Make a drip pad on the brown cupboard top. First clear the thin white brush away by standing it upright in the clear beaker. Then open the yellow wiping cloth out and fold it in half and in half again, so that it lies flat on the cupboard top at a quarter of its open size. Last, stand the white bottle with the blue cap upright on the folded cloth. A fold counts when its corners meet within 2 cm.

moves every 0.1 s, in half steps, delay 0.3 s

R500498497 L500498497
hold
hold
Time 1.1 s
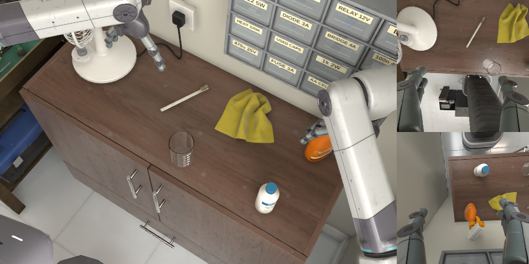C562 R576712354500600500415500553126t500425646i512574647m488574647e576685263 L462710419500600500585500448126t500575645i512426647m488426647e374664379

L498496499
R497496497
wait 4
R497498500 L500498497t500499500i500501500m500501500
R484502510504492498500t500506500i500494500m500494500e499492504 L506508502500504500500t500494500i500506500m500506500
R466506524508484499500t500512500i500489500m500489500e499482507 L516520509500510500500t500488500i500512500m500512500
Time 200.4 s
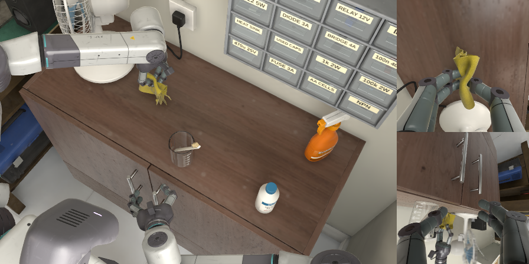C562 R469782355480557580406513468055t500463645i512536646m488536647e571729288 L468765436500600500427500432000t500508643i512493645m488493645e384687388

L460534460525500474500
L463536460525500474500
L466532463522502474500e410558464
L466530465521500476500
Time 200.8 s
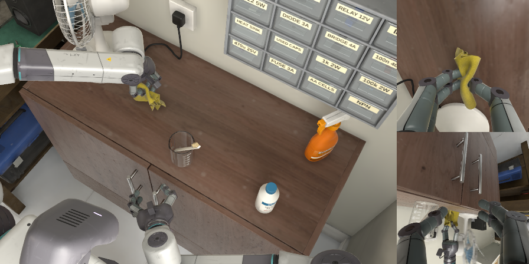C562 R469782355480557580406513468055t500463645i512536646m488536647e571729288 L461771430515598515429521433000t500508643i512493645m488493645e363692383

L471526469518500479500
L474524472519500482500e443546461
L476520476517500483500
L480516480512500486500
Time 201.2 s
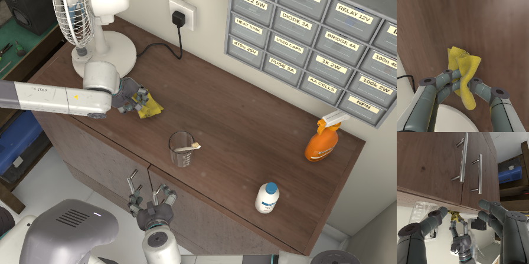C562 R469782355480557580406513468055t500463645i512536646m488536647e571729288 L454778423531590530435543438000t500508643i512493645m488493645e345702375

L491508486507500492500
hold
L501496498501502498500
hold
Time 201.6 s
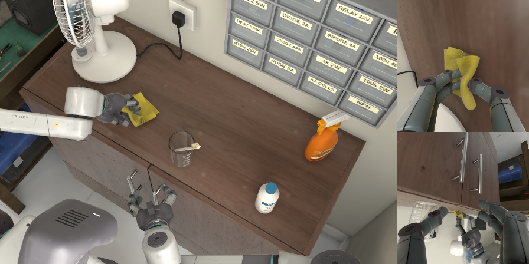C562 R469782355480557580406513468055t500463645i512536646m488536647e571729288 L450782419541583538440556443000t500508643i512493645m488493645e337708368

hold
hold
L503496500497500503500t500497499
L506494500495500506500t500500499i500499500m500499500
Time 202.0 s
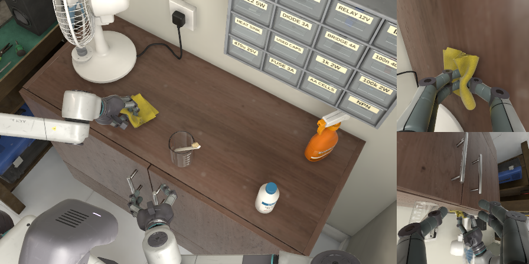C562 R469782355480557580406513468055t500463645i512536646m488536647e571729288 L450783419542582539440557444000t500508643i512493645m488493645e337709368

L507492501492498512500t500506501i500494501m500493501
L504494501488498514500t500511502i500490502m500489502
L504494501487500515500i500491501
L501492498488500514500i500494501
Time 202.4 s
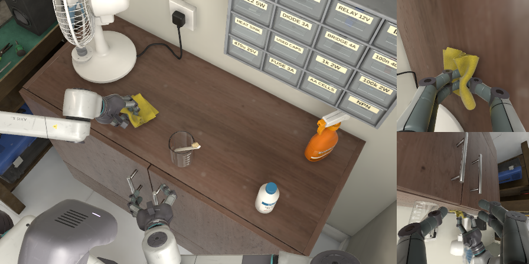C562 R469782355480557580406513468055t500463645i512536646m488536647e571729288 L450782419539584537439554442000t500508643i512492645m488493645e339707370

L491492486488500514500
L477496477488500514500
L471496472489500512500
L470496471489500512500
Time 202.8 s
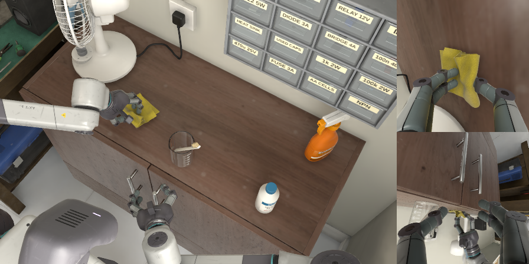C562 R469782355480557580406513468055t500463645i512536646m488536647e571729288 L450782419531591529434542438018t500518645i512483646m488483647e343705374

L471496469489500512500
L472494471489500512500t500503500i500497500m500497500
L472492471488498511500t500509500i500491500m500491500
L475486473488494511500t500514500i500486500m500486500
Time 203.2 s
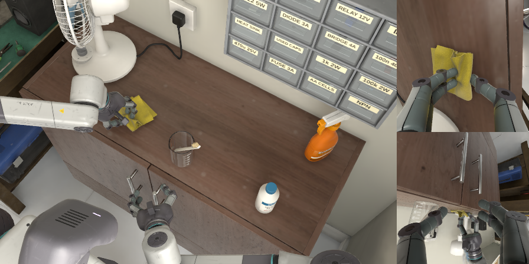C562 R469782355480557580406513468055t500463645i512536646m488536647e571729288 L444782414522595522431531435019t500519645i512482647m488482647e341705372

L491472486491482511500t500516500i500483500m500483500e518482513
L506456502494468510500t500512500i500487500m500487500
L519444514494456513500
L527444521493446515500
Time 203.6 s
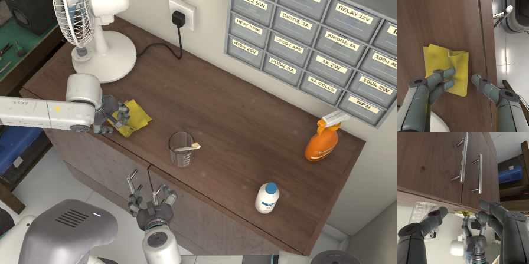C562 R469782355480557580406513468055t500463645i512536646m488536647e571729288 L438780408514598514431520430040t500530645i512472647m488472647e340703371

L538468530493436515500
L544496538491428516500e601466551
L545512539490428518500e610474548
L545510542491428516500e609482539
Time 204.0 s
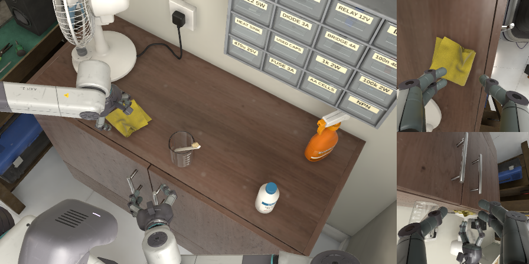C562 R469782355480557580406513468055t500463645i512536646m488536647e571729288 L442770412501599512457511410059t500539645i512463647m488462647e352697379

L544512541491428516500
L545510542491428516500
L544512538493432515500
L539510534494438513500
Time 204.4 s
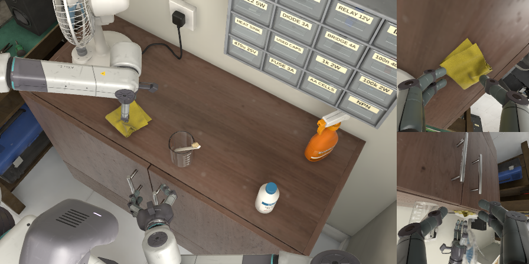C562 R469782355480557580406513468055t500463645i512536646m488536647e571729288 L451773421485599501507502400059t500539645i512462647m488462647e374693387

L530508529495448512500
L523504523495460509500e568512504
L517502514498470506500
L512500511499480504500
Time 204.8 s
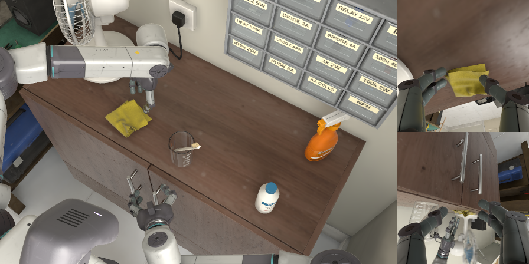C562 R469782355480557580406513468055t500463645i512536646m488536647e571729288 L460776429478596485553499415059t500539645i512462647m488462647e392696391

L505500504500490503500
hold
hold
L495498493505504494500t500497500i500503500m500503500
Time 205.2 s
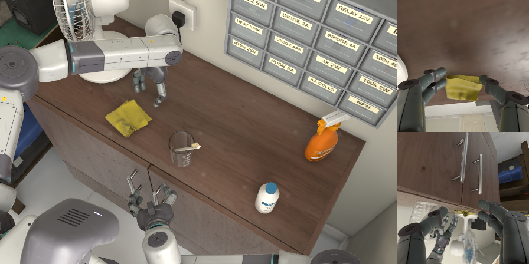C562 R469782355480557580406513468055t500463645i512536646m488536647e571729288 L463777432477595478568500427059t500539645i512462647m488462647e399697391

L491502486512510489500t500496500
L486506480519516482500t500485497i500512498m500512498
L483508474523518477500t500499500i500501500m500501500
L483506474521516479500t500502500i500500501m500500501
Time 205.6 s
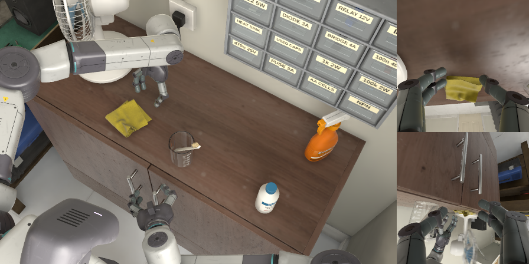C562 R469782355480557580406513468055t500463645i512536646m488536647e571729288 L463777432479596481567500426057t500537645i512463647m488463647e395696391

L487506475519516482500i500497501m500497501
L493508483515512486500t500502501
L496512489508506491500e480502496
L497514495503502497500
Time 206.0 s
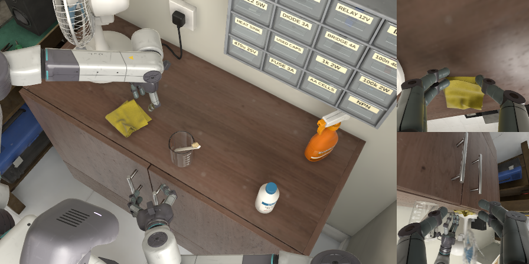C562 R469782355480557580406513468055t500463645i512536646m488536647e571729288 L460779427492600498558503419050t500534645i512467647m488467647e378696389

L498514499
L496514499
L494508500
L490504502
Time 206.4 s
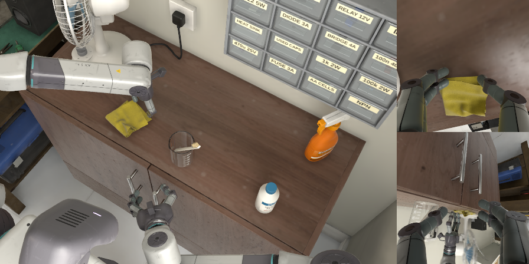C562 R469782355480557580406513468055t500463645i512536646m488536647e571729288 L459782426497600503555504416051t500535646i512467647m488466647e375696388

L485504502t500499500
L483504501
L480504499502500501500
L480504496
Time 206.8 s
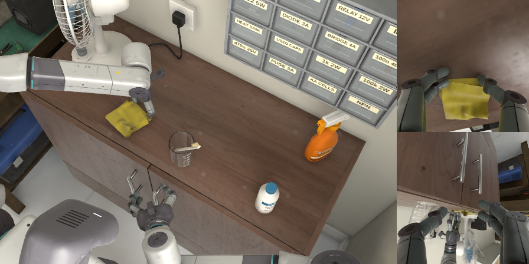C562 R469782355480557580406513468055t500463645i512536646m488536647e571729288 L458784426497600503555504416052t500536646i512467647m488467647e374697388

L482504493
L488504492t500499500
hold
hold
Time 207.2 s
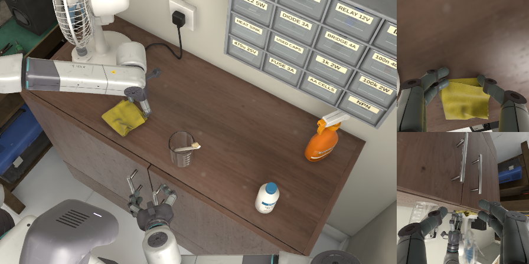C562 R469782355480557580406513468055t500463645i512536646m488536647e571729288 L455784427498600503555504416051t500535645i512467647m488467647e371697387

hold
hold
hold
hold
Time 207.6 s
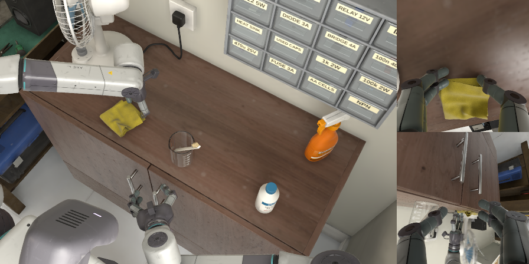C562 R469782355480557580406513468055t500463645i512536646m488536647e571729288 L454784426498600503555504416050t500534645i512467647m488467647e370697387

hold
hold
Lm500500499
hold
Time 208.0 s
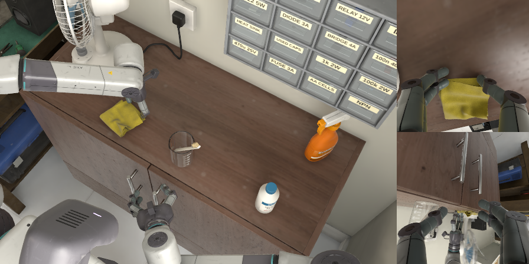C562 R469782355480557580406513468055t500463645i512536646m488536647e571729288 L454784426498600503555504416050t500534645i512467647m488467647e370697387

Lt500501501
hold
Lm500500501
Rt500501500m500499500
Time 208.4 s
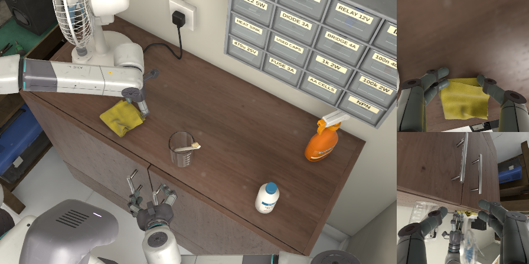C562 R469782355480557580406513468055t500463645i512536646m488536647e571729288 L454784426498600503555504416050t500534645i512467647m488467646e370697387

R495494506500506503500i500499500 L498504499502496501500
R483488520499512504500t500505500i500496500m500496500 L503504503502490501500
R468482536496522507500t500503500i500497500m500497500e455512548 L508502507500484503500
R458476551495530512500t500503500e436516561 L512502511500476503500
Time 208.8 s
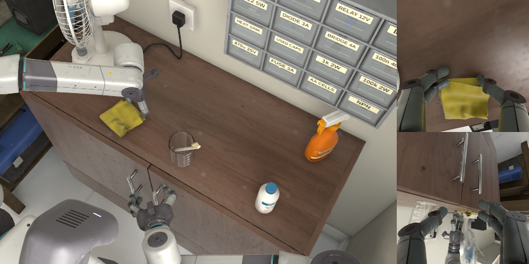C562 R469782355480557580406513468055t500464645i512536646m488536647e570730288 L454784426498600503555504417050t500534646i512467647m488467647e370697387

R451472566493538515500t500501500e420524568 L518502513502470501500
R449472577490542518500t500499500e408528566 L519502514502466501500
R455480588491542519500t500499500e408524557 L521502516502464501500
R473494595494540516500 L519502514502466501500
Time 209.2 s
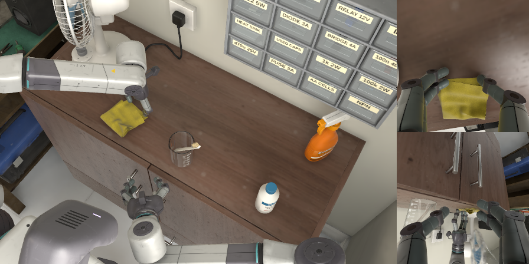C562 R462778364491559581401505485049t500467646i512533647m488533647e558733300 L456784428497600502566504425051t500534646i512467647m488467647e374697388

R487502597494536513500 L521502513502468501500e539498507
R491506596494532513500 L519502511502468501500
R493506581496526510500 L516502509502474501500
R495506557499518507500 L510502506502480501500t500502500
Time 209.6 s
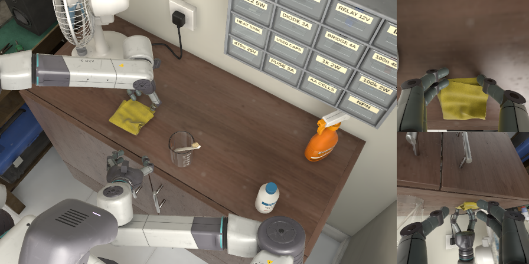C562 R455776383507563577401493515049t500466646i512533647m488533647e539738310 L460784432497600502582504443050t500534646i512467647m488467647e380697389

R498500536499510504500 L506502502502488501500
R501498514500504503500
hold
hold
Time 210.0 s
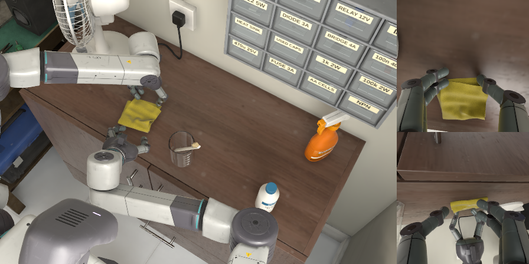C562 R453778399516567573406487532049t500466645i512533647m488533647e529739314 L463784434496600501590504457050t500534645i512467647m488467647e383697390

R495508506500506500500t500499500i500501500m500501500 L501494498
R488520516501512498500 L503488500
R490522521501510498500t500499500 L503488505500504500500
R497516519500506500500 L502492510500508497500t500499500
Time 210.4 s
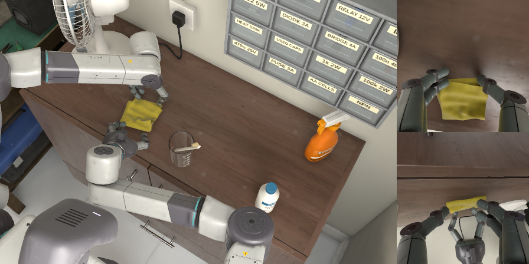C562 R453778400516567573406487533049t500466645i512533647m488533647e528740314 L463784434496600501591504458050t500534645i512467647m488467647e383697390

R502510515 L501500511498508496500t500499500
R504506511 L502506510498508499500
R503502508 L502506504498504499500
L500504497
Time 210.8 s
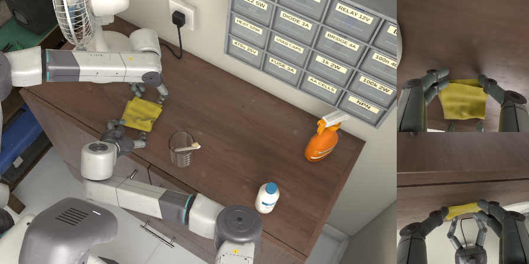C562 R452783405521567571409487539051t500466645i512534647m488533647e522741315 L463783436497600501589503455051t500535646i512467647m488467647e383697390

L495502490500496500500
L495500488502492501500
Rt500499500 L493500486502492501500
R501498498 L493500486500492500500
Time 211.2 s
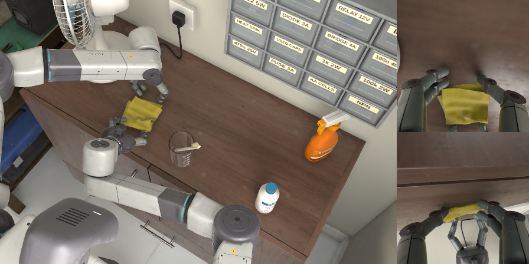C562 R452783406521567571409487539051t500466645i512534647m488533647e522741315 L464784437499600500588501453051t500535646i512467647m488467647e383698390

L493500486500492500500
L495500488499492502500
hold
L498500493
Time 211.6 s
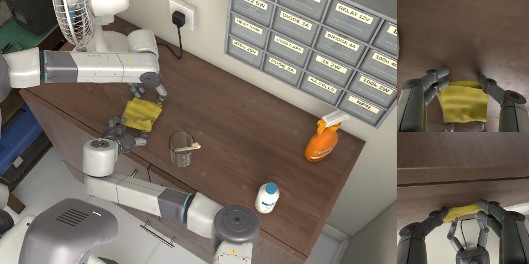C562 R452783406521567571409487539051t500465645i512534647m488533647e522741315 L462784435499600500591501458051t500535646i512467647m488467647e381698390

L500500494502500501500
hold
hold
L495500493
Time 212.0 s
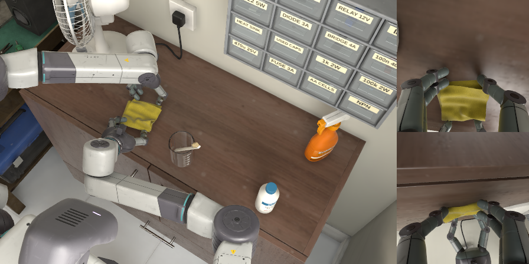C562 R452783406521567571409487539051t500465645i512534647m488533647e522741315 L462784434499600500592501461051t500534645i512467647m488467647e381698390

L492500491
L492500488
L494500489
L497498492
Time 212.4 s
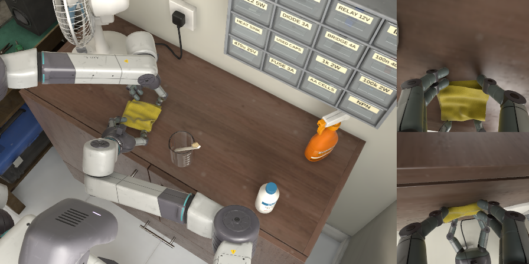C562 R452783406521567571409487539051t500465645i512534647m488533647e522741315 L462784434499600501592501461050t500534645i512467647m488467647e380698389

Rt500499501 Le507496501
hold
hold
Rt500498500 L494500498
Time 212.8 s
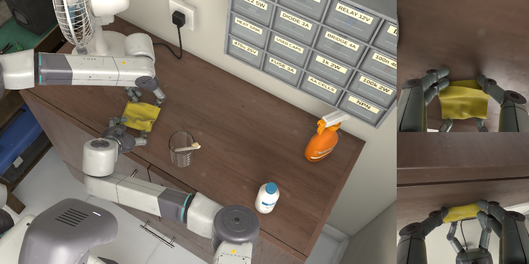C562 R452783406521567571409487539051t500465645i512534647m488533647e522741315 L461784432499600500592501461051t500535645i512467647m488467647e379697389

L491500498
L489500501
L489500501
L489500501
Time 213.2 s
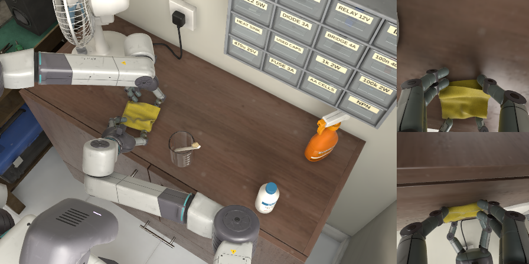C562 R452783406521567571409487539051t500465646i512534647m488533647e522741315 L460784432499600500592501461052t500535646i512467647m488467647e378697389

L489500501
Lt500498500
hold
Lt500497500
